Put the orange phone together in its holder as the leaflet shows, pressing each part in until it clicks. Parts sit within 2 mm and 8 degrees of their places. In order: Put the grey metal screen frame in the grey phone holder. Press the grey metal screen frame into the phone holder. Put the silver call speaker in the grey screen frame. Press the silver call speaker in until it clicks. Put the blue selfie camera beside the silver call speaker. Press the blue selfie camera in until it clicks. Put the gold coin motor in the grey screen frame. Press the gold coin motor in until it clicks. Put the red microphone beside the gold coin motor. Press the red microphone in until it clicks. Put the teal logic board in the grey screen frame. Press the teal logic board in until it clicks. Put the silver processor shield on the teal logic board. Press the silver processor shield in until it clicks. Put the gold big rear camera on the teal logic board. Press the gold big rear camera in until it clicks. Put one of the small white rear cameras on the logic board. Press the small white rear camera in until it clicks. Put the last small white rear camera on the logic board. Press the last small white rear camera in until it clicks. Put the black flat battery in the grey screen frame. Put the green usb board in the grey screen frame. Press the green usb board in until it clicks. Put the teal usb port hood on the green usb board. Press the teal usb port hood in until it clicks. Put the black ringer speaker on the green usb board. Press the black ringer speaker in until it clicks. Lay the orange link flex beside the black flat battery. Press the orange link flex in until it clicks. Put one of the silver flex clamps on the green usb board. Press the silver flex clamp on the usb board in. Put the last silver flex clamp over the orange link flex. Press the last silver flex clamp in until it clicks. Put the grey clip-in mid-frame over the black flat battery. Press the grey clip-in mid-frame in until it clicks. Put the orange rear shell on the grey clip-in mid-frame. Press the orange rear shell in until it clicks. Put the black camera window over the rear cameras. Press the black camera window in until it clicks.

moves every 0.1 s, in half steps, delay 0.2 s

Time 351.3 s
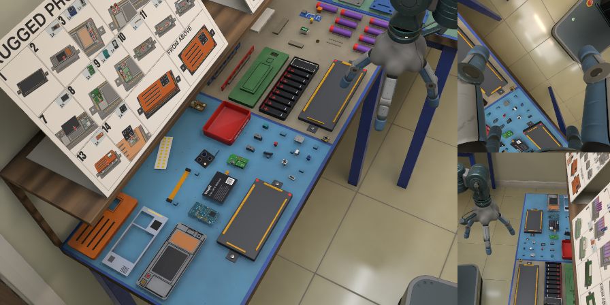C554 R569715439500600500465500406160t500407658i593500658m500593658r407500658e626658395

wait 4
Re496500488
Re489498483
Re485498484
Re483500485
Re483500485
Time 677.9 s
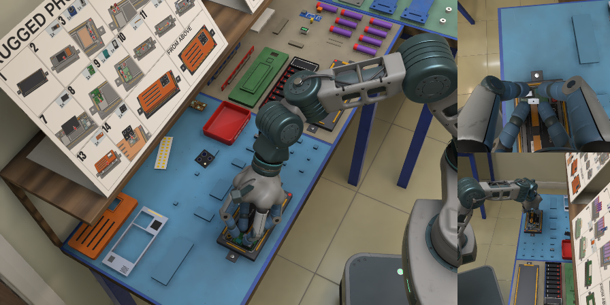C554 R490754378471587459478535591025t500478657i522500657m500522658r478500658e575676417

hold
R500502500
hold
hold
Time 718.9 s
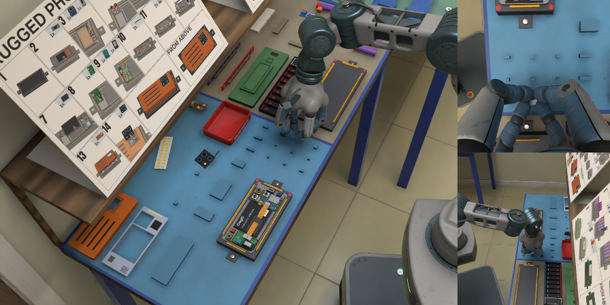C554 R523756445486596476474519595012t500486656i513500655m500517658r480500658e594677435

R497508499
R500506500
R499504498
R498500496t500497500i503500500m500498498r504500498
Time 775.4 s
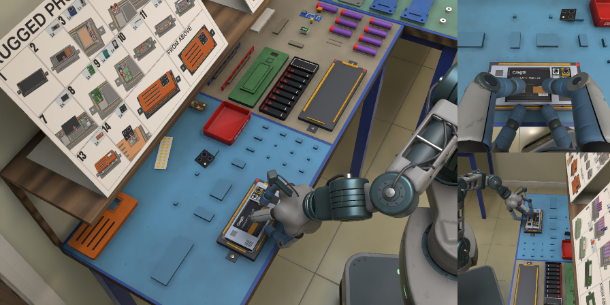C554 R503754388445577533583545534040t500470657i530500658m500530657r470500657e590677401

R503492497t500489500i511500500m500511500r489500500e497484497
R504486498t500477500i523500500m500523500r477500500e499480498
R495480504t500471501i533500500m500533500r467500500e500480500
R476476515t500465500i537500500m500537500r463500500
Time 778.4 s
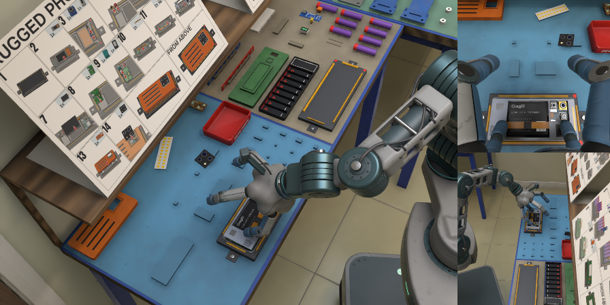C554 R490746396445577532583545534135t500423658i576500657m500577658r424500658e584672402

hold
Rr501500500
hold
R496500500t500505500i494500500m500495500r505500500e494488496
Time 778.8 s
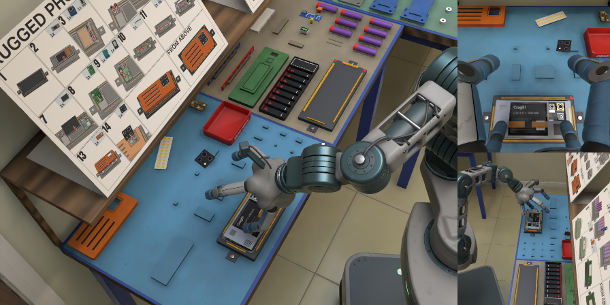C554 R490742397444577532582545534134t500423658i576500657m500576658r423500658e585672403

R476498504501500502500t500511500i488500500m500489500r512500500
R449496508502500504500t500511500i488500500m500489500r512500500
R420502512504500505500t500511500i488500500m500489500r511500500
R400504516505500507500t500511500i488500500m500489500r511500500
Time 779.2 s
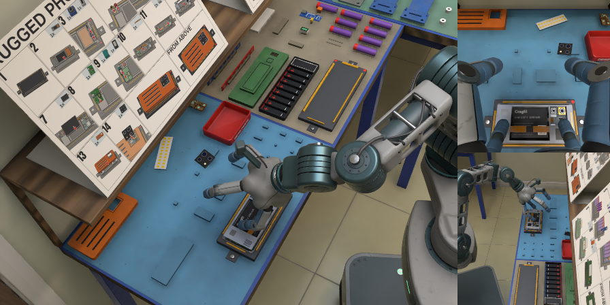C554 R487741397444576533582546534119t500431658i569500658m500569658r430500658e583670402

R390510518503500507500t500512500i488500500m500489500r512500500
R390512518504500509500t500512500i488500500m500489500r512500500
R390516518504500509500t500512500i488500500m500488500r512500500
R392518517504498509500t500512500i488500500m500488500r512500500
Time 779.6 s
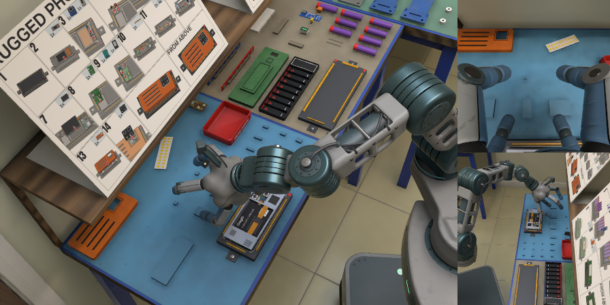C554 R465743401441573535580548535092t500445658i555500658m500557658r444500658e568676399

R391518520504498509500t500513500i488500500m500487500r512500500
R393518519504498509500t500513500i488500500m500487500r513500500
R392522517504498509500t500513500i488500500m500487500r513500500e420558490
R397522518504500509500t500506500i488500500m500487500r513500500e421556488
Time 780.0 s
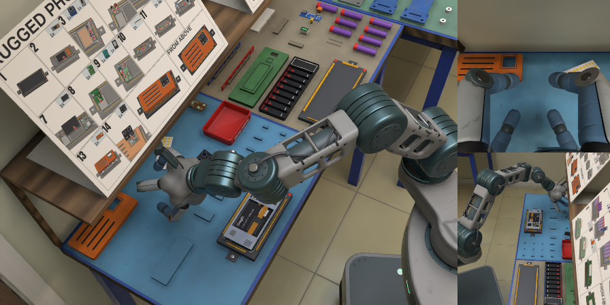C554 R441747405438569537578551537062t500461658i541500658m500542658r458500658e549684396

R417520515503500507500t500506500i494500500m500493500r506500500e435544491
R442516507502498506500i495500500m500494500r506500500
R474506505t500506498i494500497m500493497r506500497
R492502501t500501499i499500499m500498499r502500499
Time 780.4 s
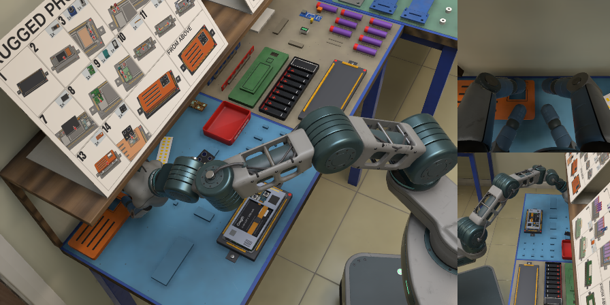C554 R422751409435566538576553538039t500472658i529500658m500529658r470500658e532695394

Ri499500500
R500500500501500502500r499500501
R500500500i500500501
Rt500500501
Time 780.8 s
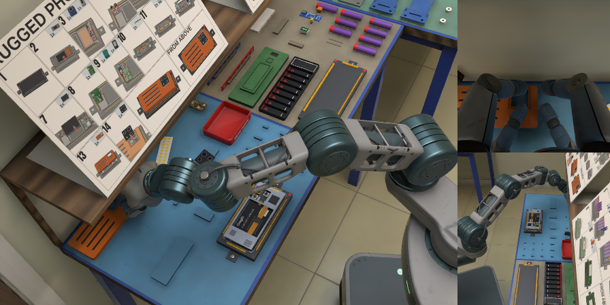C554 R419752409434564538575554539033t500474657i527500657m500526657r474500657e530697394

R499502503
R488512507
R477522512
R479528511
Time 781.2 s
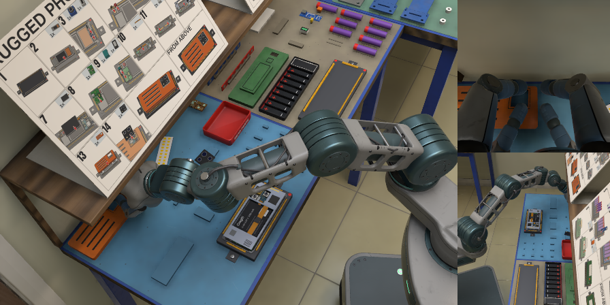C554 R419752409433564538575554539034t500473658i527500657m500527657r473500657e530697394

R485524506
R494518502
R498512501
R500510500
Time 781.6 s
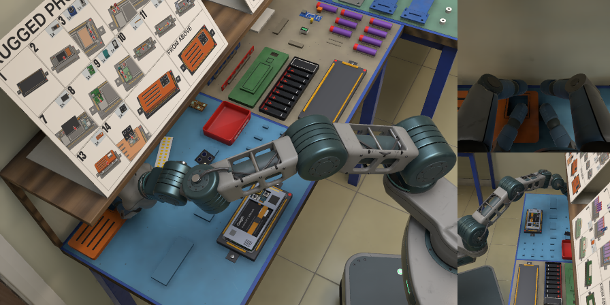C554 R415757411434564539575554539034t500474658i527500657m500527657r474500657e526701394

R501512502t500507500i494500500m500495501r503500501
R501510502t500513500i488500500m500489501r509500502
Rt500513500i488500500m500489500r508500502
Rt500506500i495500500r503500501
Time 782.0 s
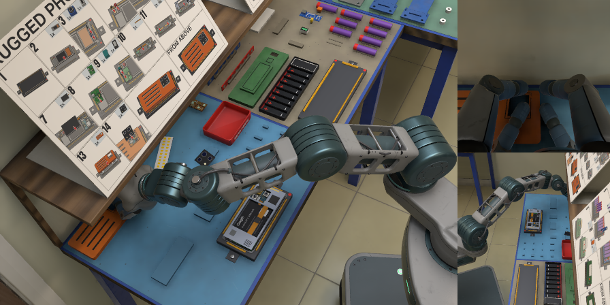C554 R415758411433564538574555538028t500477658i524500658m500525658r479500656e526702394

Rt500503500i495500500m500492499r505500500
Rt500503498i497500498m500494497r504500498
Rt500506497i492500496m500490495r509500496
Rt500508495i489500493m500486492r514500492
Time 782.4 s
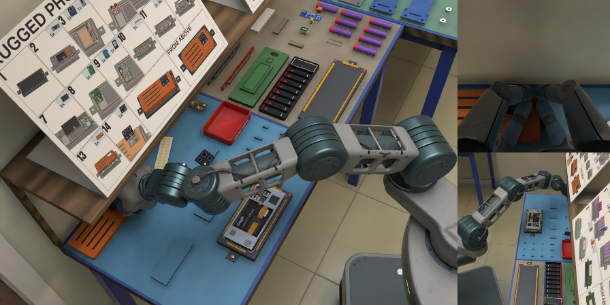C554 R415758411433564538574555539012t500487658i515500658m500518659r483500659e526702394

Rt500508496i489500494m500484492r516500492
Rt500507496i488500494m500482491r518500491
Rt500508495i487500492m500480489r520500489
Ri487500492
hold
R503506501500502500500t500509495i486500492m500479488r521500488
R512506497500510500500i485500491m500478487r522500487
R524506494499518498500
R532506489501526497500
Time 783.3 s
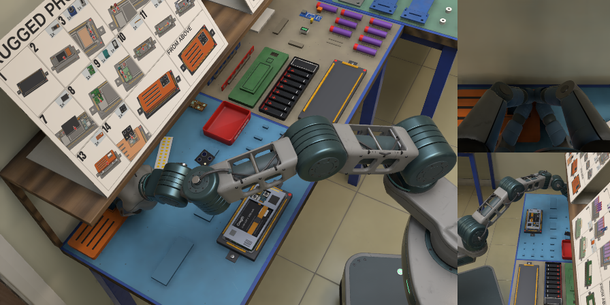C554 R415758411433564539574555538007t500492655i510500655m500518658r483500658e526702394

R540506487502532499500
R545506483500536500500
R546504480499538498500
R545504479501540497500m500478487
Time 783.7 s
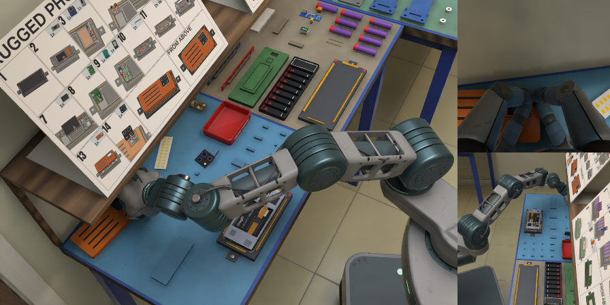C554 R421758410441564550580555525007t500492655i510500655m500518658r484500658e525702387

R544504477501540497500
R541504478502538499500r522500487
R537502480502534499500t500510495m500478487
R533502481499530498500
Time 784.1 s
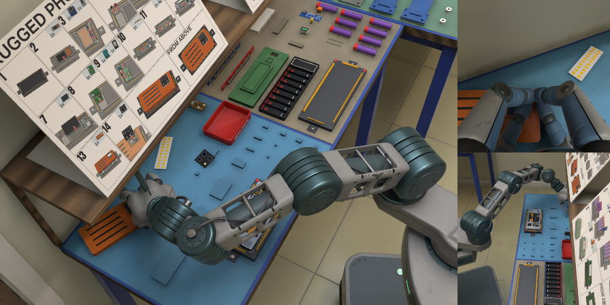C554 R431758406457564563584555501007t500492655i510500655m500517658r484500658e520704376

R524502485500524500500t500509495
R514502492502514499500t500503497i491500494m500485491r515500491
Rt500493501i504500500m500497497r502500497
Rt500486502i512500502m500506499r493500499
